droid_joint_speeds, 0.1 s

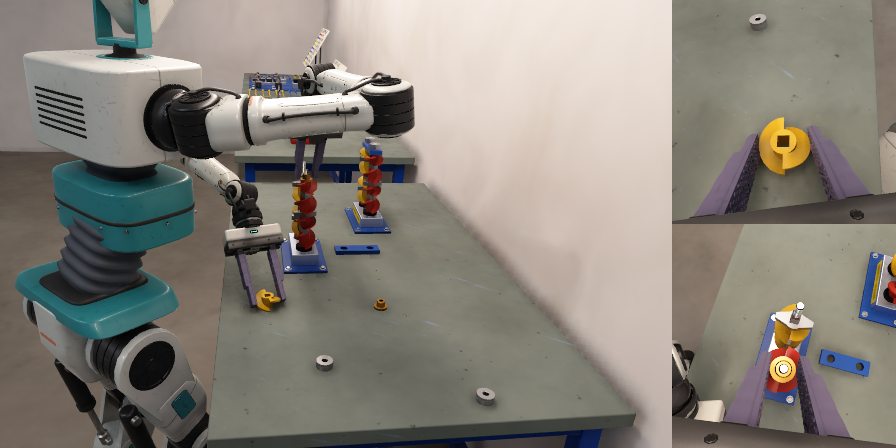R joints 103 54 -96 120 -86 66 13, 449 -128 243, 25 34 -91, 81 -59 0, 30. L joints 62 3 -104 92 -97 36 -33, 230 -217 18, -30 -64 -71, -90 43 0, 55. Torso joints 364. Base. Camera -541 -990 629, 74 57 -37, 62 -78 5

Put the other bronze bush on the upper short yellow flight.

[0.04, 0.47, 0.07, 0.32, 0.14, 0.10, -0.26, 0.77, 0.23, 0.27, 0.11, 0.39, 0.07, 0.13, 0.10, 0.67, 0.000, 0.000, 0.000, 0.00]
